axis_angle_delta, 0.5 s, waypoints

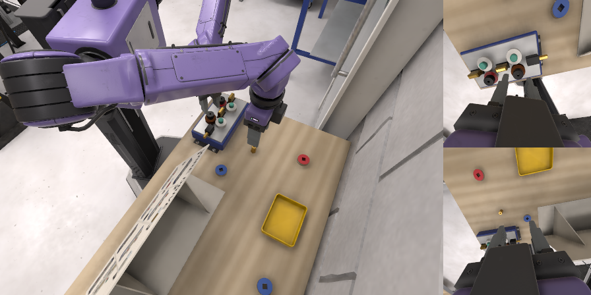R 498 -273 1063, 0 0 -100, -36 -93 0, 51. L 343 -104 952, 0 0 -100, -72 -69 0, 36. Base. Camera 461 -618 1549, -9 51 -85, 99 13 -2

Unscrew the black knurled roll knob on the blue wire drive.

right position: 0.0 0.1 0.0
left position: -0.4 -0.1 -3.7; rotation: 0.45 0.21 -0.87 0.7
base: 0.0 0.0 0.0
